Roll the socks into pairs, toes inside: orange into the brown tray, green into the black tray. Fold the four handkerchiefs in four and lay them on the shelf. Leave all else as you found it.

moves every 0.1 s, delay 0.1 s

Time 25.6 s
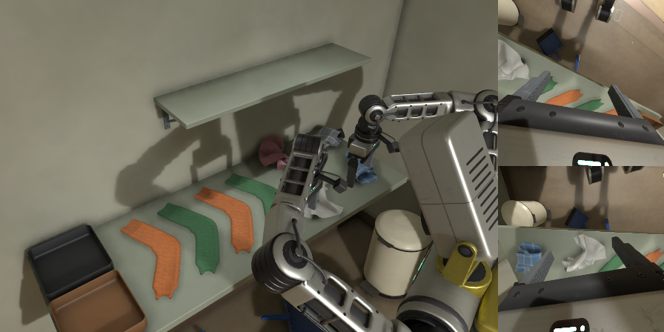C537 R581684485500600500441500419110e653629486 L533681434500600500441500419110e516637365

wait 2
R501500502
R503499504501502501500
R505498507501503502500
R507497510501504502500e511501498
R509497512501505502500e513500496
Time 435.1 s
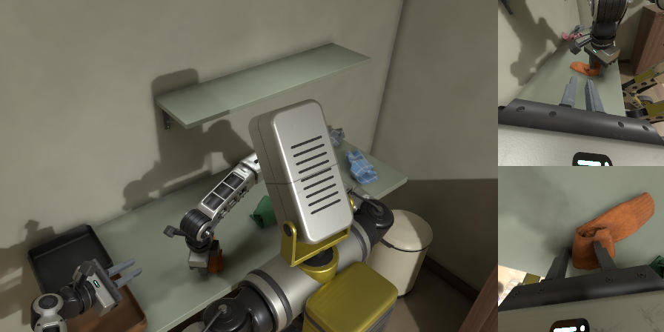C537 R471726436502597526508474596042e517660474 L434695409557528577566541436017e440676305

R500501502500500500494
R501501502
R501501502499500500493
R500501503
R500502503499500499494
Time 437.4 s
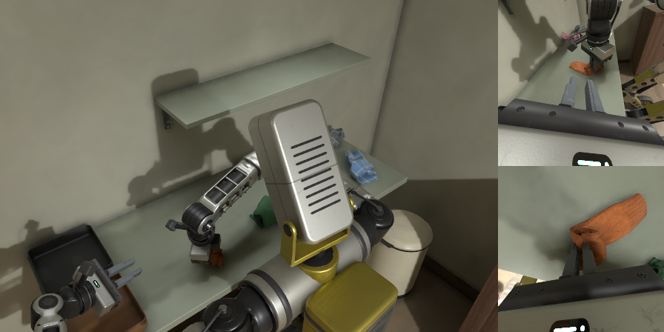C537 R471725440502597523507477597008e521659478 L434695409557528577566541436017e440676305

R501489492492498500500
R501489492491498500500
R501490493489498501500
R501491493487498501500
R500491494487497500500
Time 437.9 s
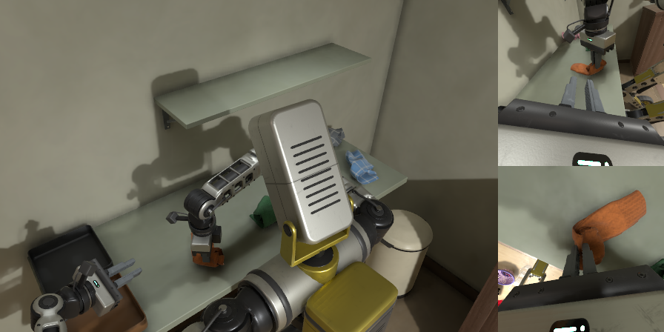C537 R472719436500600503504496600008e525661483 L434695409557528577566541436017e440676305

R500492494487497500500
R501493494486497500500
R501494495486497500500
R500496496486498500500
R500498498486498500500
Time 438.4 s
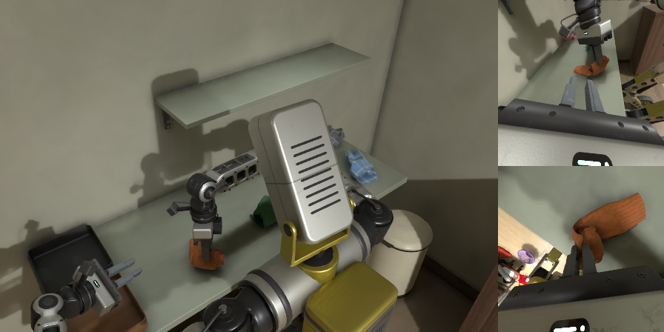C537 R472716433501597478498523597008e529667489 L434695409557528577566541436017e440676305

R500499500486497500500
R499498502486497500500
R499498504486497499500
R499499505486497499500
R499499506486497499500
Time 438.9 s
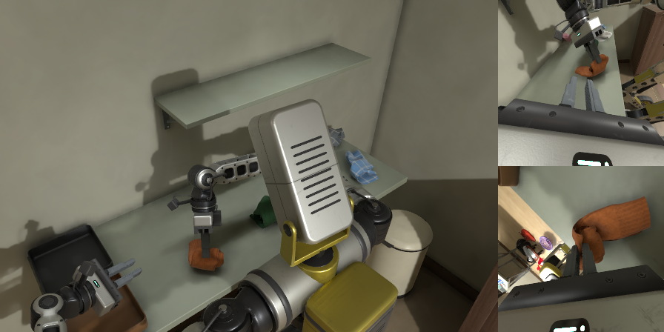C537 R472715434505588452493548588008e533677492 L434695409557528577566541436017e440676305

R499498507487497499500
R499498507487497499500
R499498507486497499500
R499499507486497498500
R498500506486497498500
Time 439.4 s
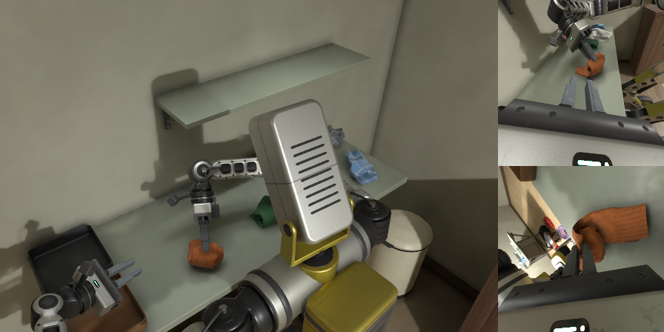C537 R471714438510572432490569572007e535685493 L434695409557528577566541436017e440676305

R498502506487497498500
R499503507487497498500
R498503507487497498500
R498504508489497499500
R498505509493498499500
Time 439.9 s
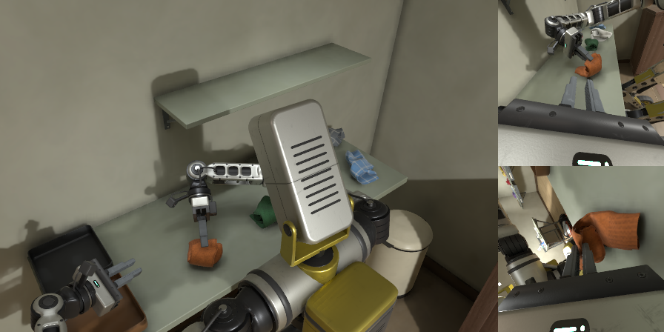C537 R470716443517552416490585551007e533693490 L434695409557528577566541436017e440676305

R498506510497498499500
R498507511499498500500
R498506509500498500500
R499505506
R499503503
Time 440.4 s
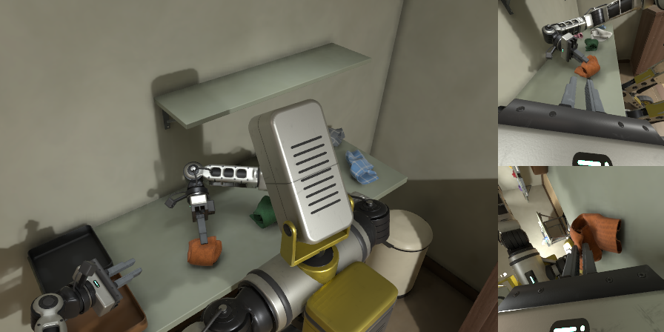C537 R469718447520550416489586549007e530693488 L434695409557528577566541436017e440676305

hold
hold
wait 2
R499501502
R498502504501500500500
R498503505502500501500
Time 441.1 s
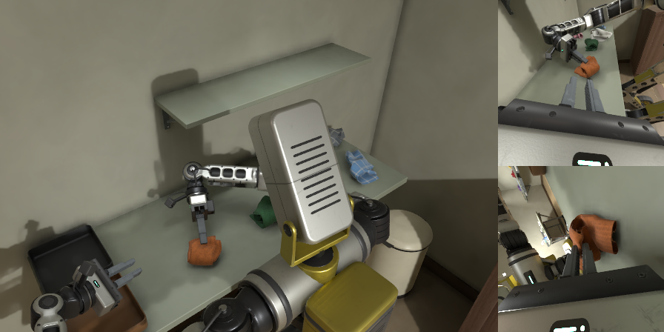C537 R468719449520551416489586550007e529693487 L434695409557528577566541436017e440676305

R497504506503500501500
R496505507503500501500
R497505506503500501500
R498504505
R498502504501500500507
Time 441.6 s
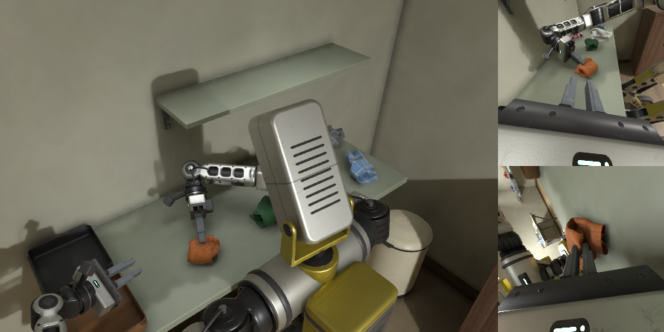C537 R467722452519555419487583554007e528692487 L434695409557528577566541436017e440676305

R499500501
R500498499501500500509
R500496498
R500496498500500500507
R500497498
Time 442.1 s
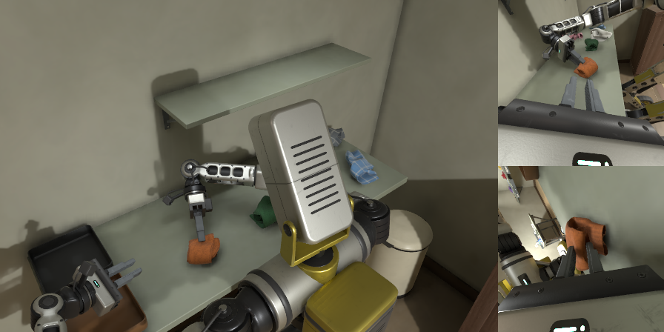C537 R467720451519556419487583555029e528691487 L434695409557528577566541436017e440676305

R500497498
hold
R500499500
R500498503502500501500
R499495505504500501503
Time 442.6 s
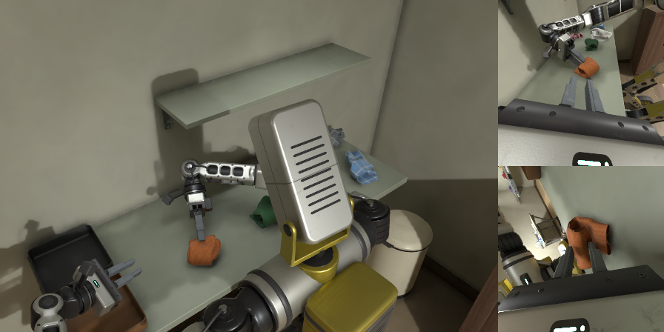C537 R467719451519557420487582555029e528690487 L434695409557528577566540436017e440676305

R499494506504500501500
R499495506504500501500
R499494507504500501500
R499494506504500501500
R498494506505500501500
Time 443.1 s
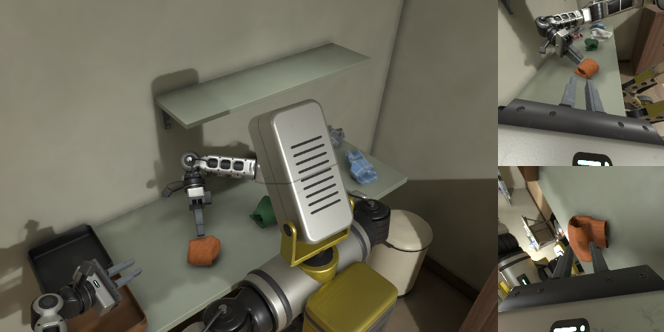C537 R466716455518563425485577562032e528686488 L434695409557528577566541436017e440676305

R498494506505500501503
R499496503
hold
hold
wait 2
R504499499503498501500 L502499502498500500503
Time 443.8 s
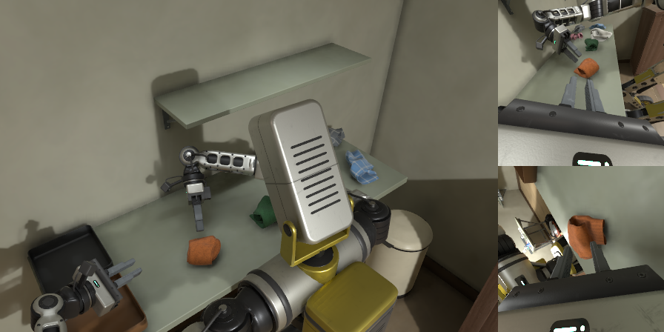C537 R465714456517567428484574565035e527684488 L434695409557528577566541436017e440676305

R509497498506497502500 L504498503495500501508
R515495498509495503500 L507497505491500502500
R520495498512494504500 L508497507489500503506
R523494498513493505500 L509498508488500503500
R523494500512493505500 L509498507488500503506
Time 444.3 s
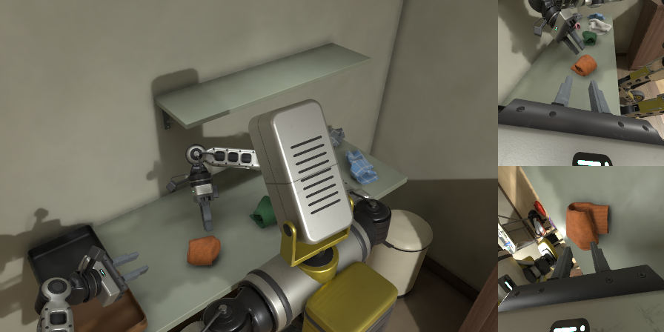C537 R476711455518582445471557576035e535680494 L438694412556544570564530430038e437676307

R523493503512493504500 L509498507488500503500
R524493505513493504500 L510499508488500503506
R524493508513493504500 L510500508488500502500
R523493509512492504500e520485508 L509500508488500502506
R524493511510490505500e521479507 L509500508488500503500
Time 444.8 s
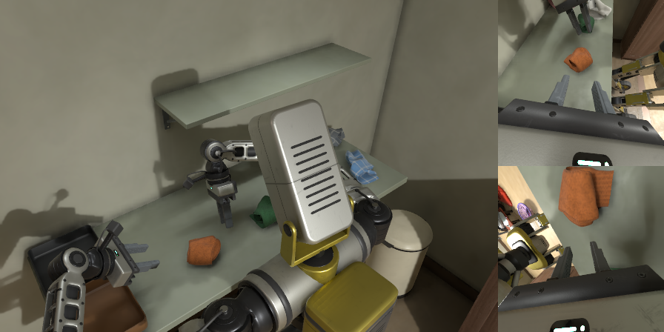C537 R487708459516593467457537582035e545672499 L443693416554560559563517424049e430677316

R526493513507488505500e524482507 L510501508488500503506
R528492515506487505500e529489508 L510501509488501503500
R530492517506487505503e532489507 L510501509488501503506
R533492520505487505500e536491506 L510501508489501503500
R535492521505487505500e540493505 L510501508491502505505e491493523
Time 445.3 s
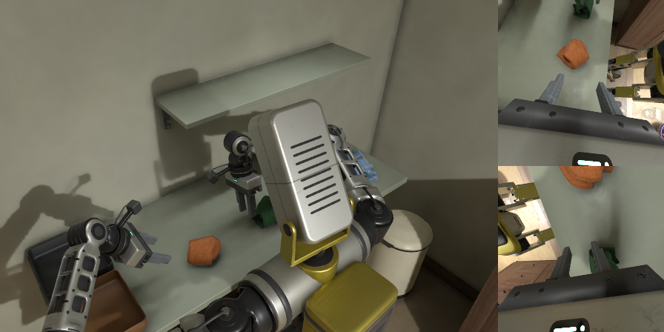C537 R504704468512598482435521573038e563665503 L448694421551575543562503421061e423676329

R535492522505487505500e542495503 L509502510494504507500
R535492523505487505500e543496500 L509503510496505509504
R535493525506487505500e545494496 L509504510497506510500
R534493525506487505503e545498494 L509504510498507510505
R532493524505487505500e541505493 L509505510498507510500
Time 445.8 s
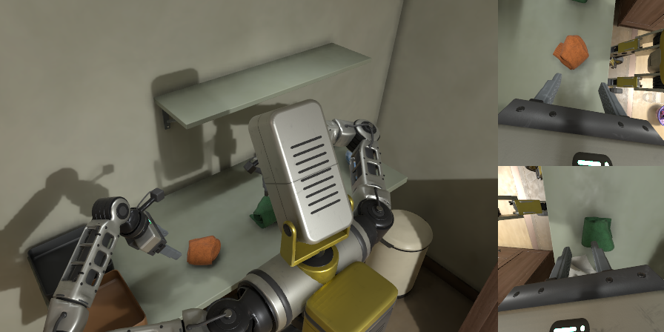C537 R525699483503600496416505553041e588663503 L454696427540587530551506414075e419673342

R531494524505486504500e539506491 L509505511498506510505
R530495524506486502500 L510506511497506510500
R529495523506486500500 L509507511497507510505
R527495524506486499500 L509507512498507510500
R527495524506486498503 L509508512498506510505
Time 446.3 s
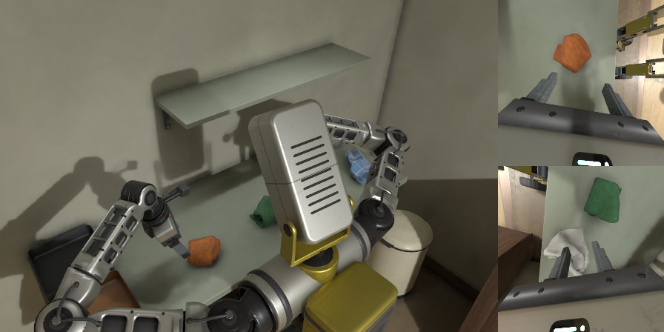C537 R539696495500600506405498531041e606667498 L458699433527594522540510409085e418669357

R527495523506486498500 L510508512497506510500
R527496523506486499500 L509509512497507510504
R526496524506486499500 L509510513498507510500
R525496525506486498500 L509510513498506510505
R524496525506485498500 L509510513497506510500
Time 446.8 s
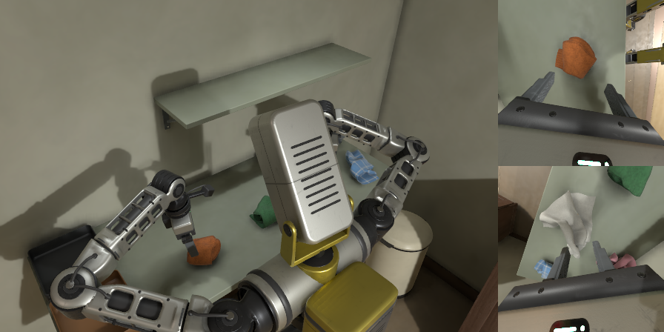C537 R554694509499599517400498504044e619671491 L463704440510598515526512404099e420666372

R523496524506486499500 L509510513497506510500
R519497519505489499500 L508508510498505508500
R513498514503492499500 L506506507499504505500
R506499507502496500500 L503503504500502503500
R502500502501499500500 L501501501500501501503
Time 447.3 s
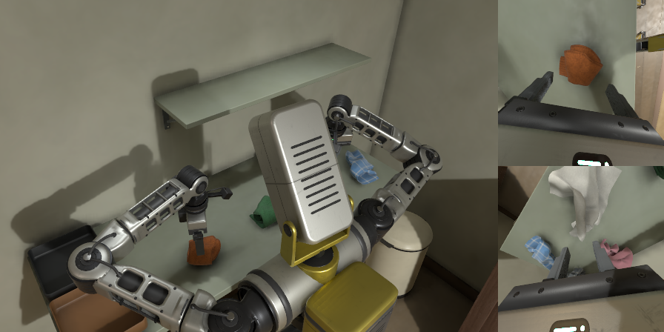C537 R562693518496597524401500486044e625674486 L467708445498599511516511402099e423664383

hold
hold
hold
hold
L499505501
L499510501
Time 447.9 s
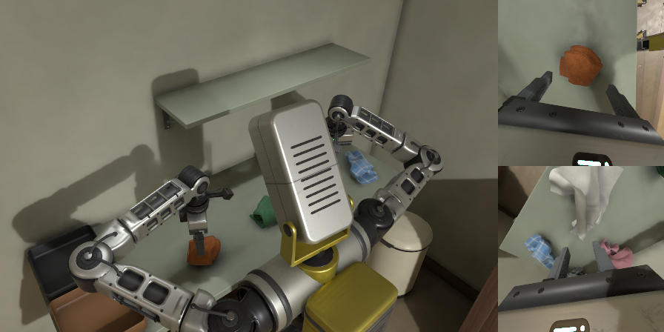C537 R562693518497597524401500486044e625674486 L467709445498599511516511402102e423665383

L500515501
L500519501
L500521500e499508500
L499521501e499505499
L500521501e499508500
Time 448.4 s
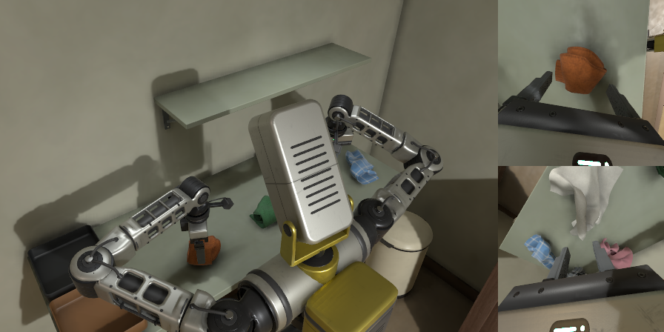C537 R562693518497597524401500486044e625674487 L466720445498599511516511402102e422669383

L500520501
L500516501
L500512500
L500506500
hold
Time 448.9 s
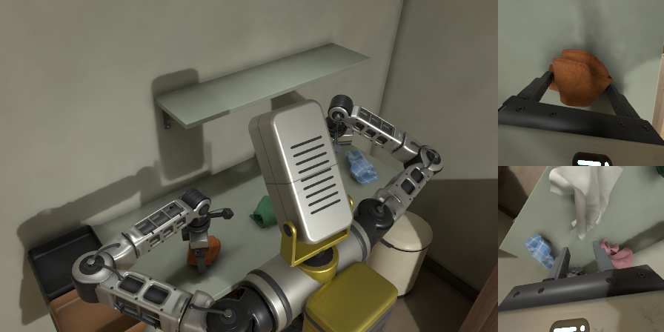C537 R562693518497597524401500486044e625674487 L466727446498599510516511402102e422673383

hold
L500500500500499500490
hold
hold
hold
L500499500500501500490
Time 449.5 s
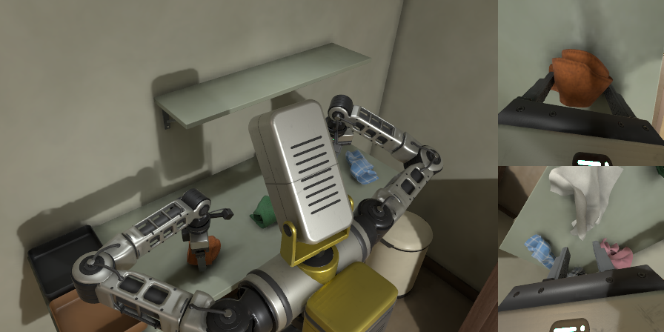C537 R562693518497597524401500486044e625674487 L466727446498599511517511402092e422673384

hold
hold
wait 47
L500500500500500500490
hold
L500500499
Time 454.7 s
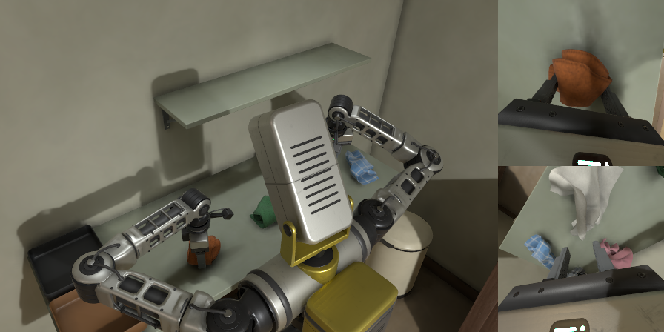C537 R562693518497597524401500486044e625674487 L466727446498599511516511402072e422673383

L500500499500500500497
hold
hold
L500500500500500500490
L500499500500500500490
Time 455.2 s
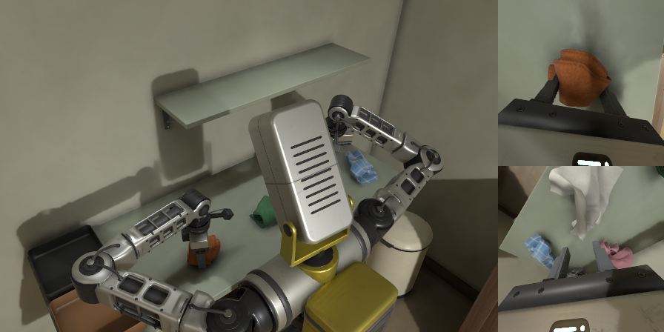C537 R562693518497597524401500486044e625674487 L466727445498599511516511402060e422673383

hold
hold
L500500500500500500490
hold
hold
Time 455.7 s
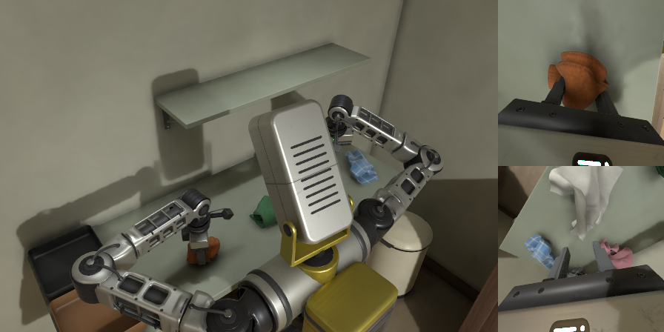C537 R562693518497597524401500486044e625674487 L466726445498599511516511402050e422673383

hold
L500500500500500500490
hold
hold
hold
L500500500500500500490
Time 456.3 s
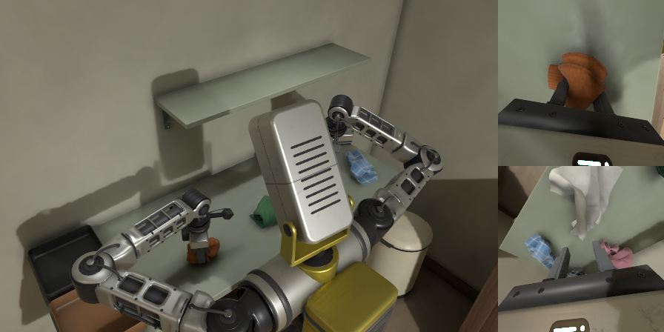C537 R562693518497597524401500486044e625674487 L466726445498599511516511402030e422673383

hold
L500499499
hold
L500500500
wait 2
L500500500500499500495
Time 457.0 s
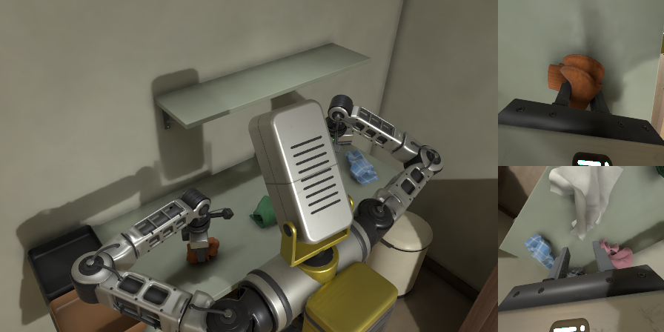C537 R562693518497597524401500486044e625674487 L466726445498599511516511402030e422673383

L500500500500499500490
hold
hold
L500501500
L500499500500500500507
L500491500
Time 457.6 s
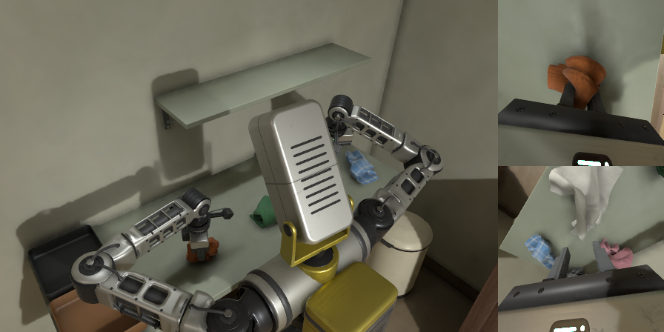C537 R562693518497597524401500486044e625674487 L467725445498599510517511402028e422673383

L500482500500501500496
L500472500
L500465500500500500497
L500465500
L500468500499499500497
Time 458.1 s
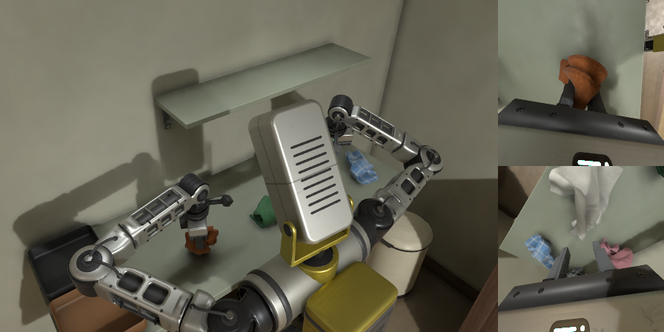C537 R562693518497597524401500486044e625674487 L467711445498599511516511402022e423666383

L498471498499498500500
L494473494500497500500
L487474489500496500500
L480476484499496500500e495490478
L474479479499496500500e494492472
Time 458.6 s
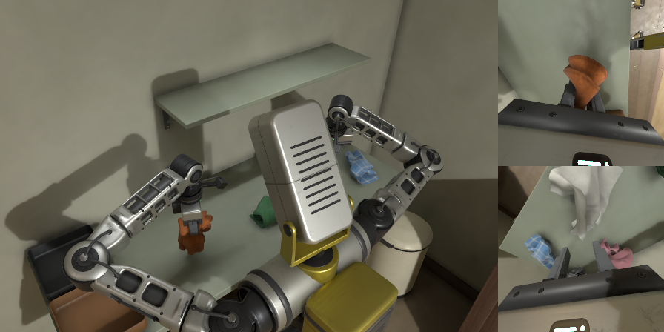C537 R562693518497597524401500486044e625674487 L461695440498600510522510403019e422659378

L471482476499496500500
L471487477499496500500e495497469
L472493478499495500500e497495468
L473497479498495500500e498497470
L474499479498496500500
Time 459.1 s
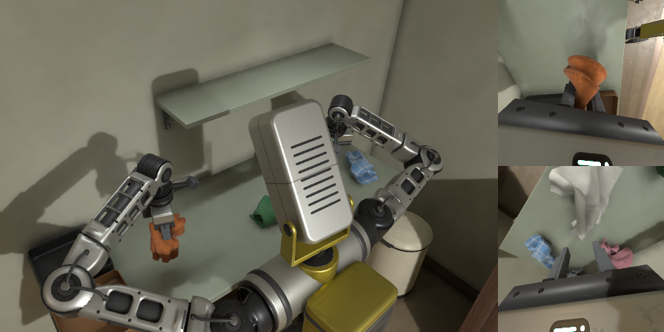C537 R562693518497597524401500486044e625674486 L444689426498600507531508405019e420657360

L474500480498496499500
L474500480498496499500
L473500479498496500500
L473500479499496500500
L472501479499496500500
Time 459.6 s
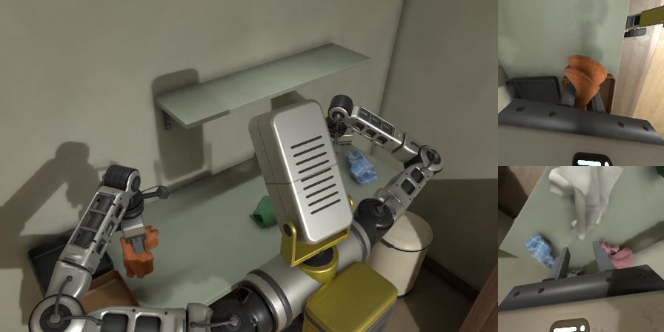C537 R562693518497597524401500486044e625674486 L431689416499600505537505407019e420661347

L472500479498496500500
L472500478498496499500
L471500478498496499500
L470500478498496500500
L471500478498496500500
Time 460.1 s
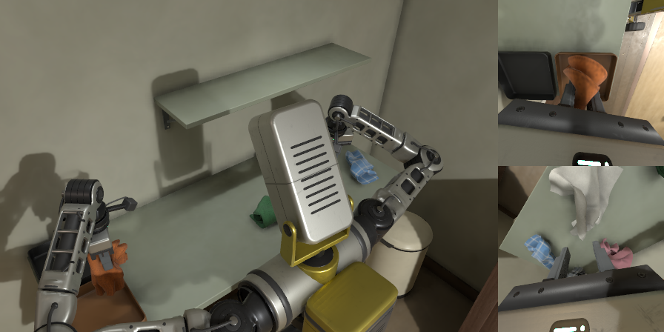C537 R562693518497597524401500486044e625674486 L415689403500600501544501410019e421665337

L476500482499497500500
L483500487499498500500
L491500494
hold
hold
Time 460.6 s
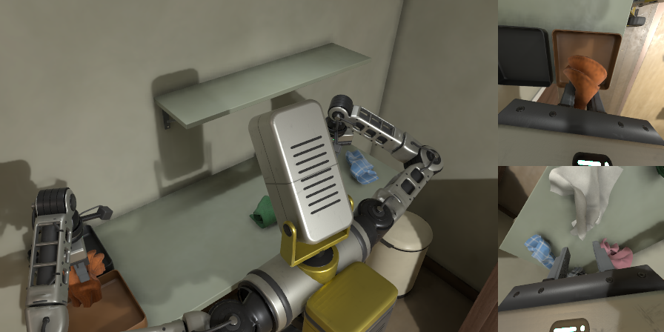C537 R562693518497597524401500486044e625674486 L407689397500600500547500412019e422667334

hold
L500500500500499500500
hold
hold
hold
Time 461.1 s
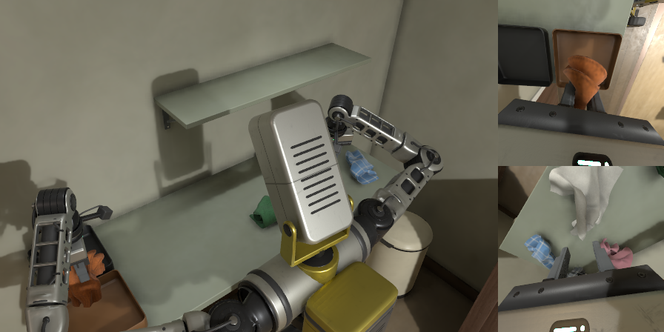C537 R562693518497597524401500486044e625674487 L407689397500600500548500412019e422667334

hold
hold
hold
hold
L500504502502500501500
L499508504505500503500
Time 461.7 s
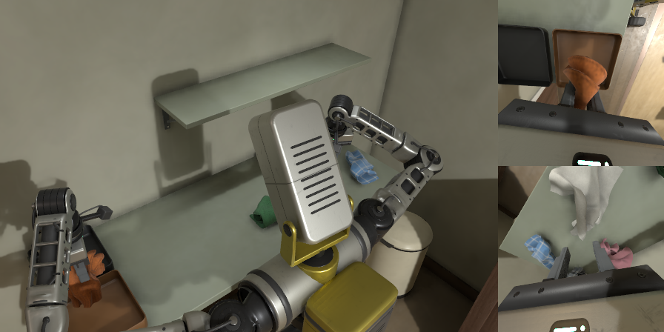C537 R562693518497597524401500486044e625674487 L407691398499600502548503412019e422667334

L499513505508500504500
L499516506510500505500
L499516505510500506500
L499515504510500506500
L499515504511500505500
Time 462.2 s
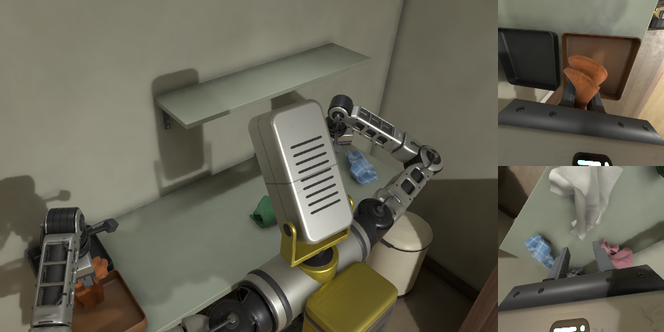C537 R562693518497597524401500486044e625674487 L406699401488597520546523415019e425672325

L499515503510500505500
L499515500507500503500
L501514497503500501500
L504514492500500500500
L506513489499500499500
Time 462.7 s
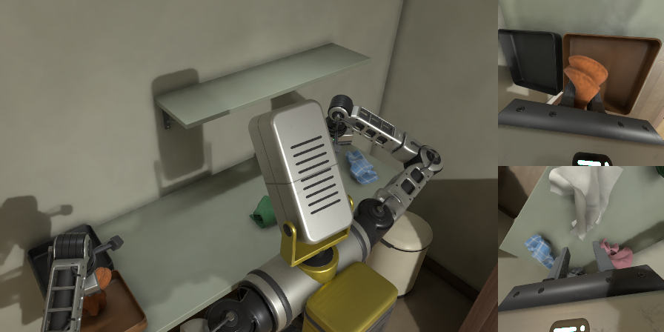C537 R562693518497597524401500486044e625674487 L407707399485595528545532417019e430675316

L506513487498500499500
L505513487497500498500
L506514488493500497500
L506515488490500495500
L505515490490500494500
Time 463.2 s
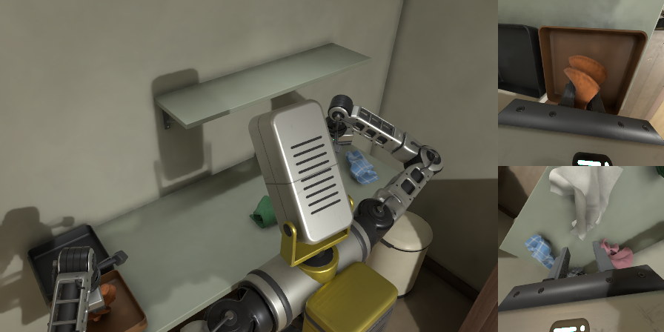C537 R562693518497597524401500486044e625674487 L410714392490598518547521414019e432676314

L504513491490500494500
L504510494489500495500
L503507496489500495500
L502505498489500495500
L501504498489500495500e491495517
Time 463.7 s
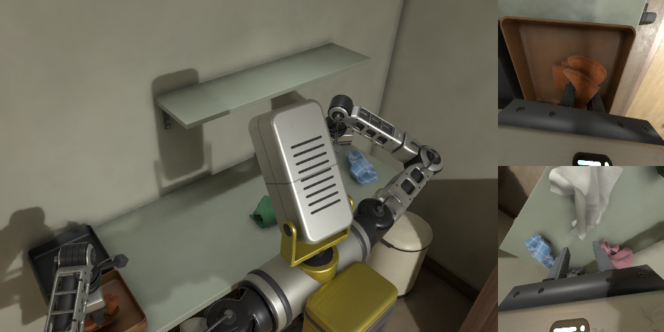C537 R562693518497597524401500486044e625674487 L412720389500600498548498412019e427676321

L501504498490500494500e493494516
L501504498490500494500
L500503499489500495500
L501503499489500495500
L500503500490500495500
